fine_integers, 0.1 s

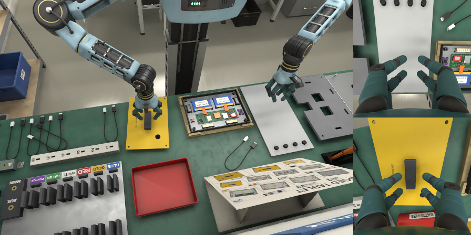R 327 -261 882, 0 -1 -100, 13 99 -1, 40, tips 19 -28 131, 19 28 131, -19 28 131, -19 -28 131. L 359 284 926, 25 -1 -97, 1 -100 1, 21, tips 18 19 131, 19 -18 131, -19 -19 131, -19 19 131. Base. Camera 797 -270 1631, -49 14 -86, 20 98 5
32732,-26083,88172,-2049,-31323,88,3993,1857,-2805,13131,1857,2809,13099,-1857,2776,13085,-1857,-2836,13074,35901,28387,92624,31045,211,3884,2104,1823,1896,13142,1857,-1828,13099,-1857,-1885,13141,-1857,1877,13111,0,0,0

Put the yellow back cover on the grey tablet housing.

32716,-26117,86923,-2036,-31353,58,4020,1857,-2741,13129,1857,2758,13096,-1857,2794,13083,-1857,-2854,13071,36175,34958,93628,31104,239,3891,2136,1821,1914,13147,1857,-1887,13098,-1857,-1852,13132,-1857,1871,13135,0,2,1
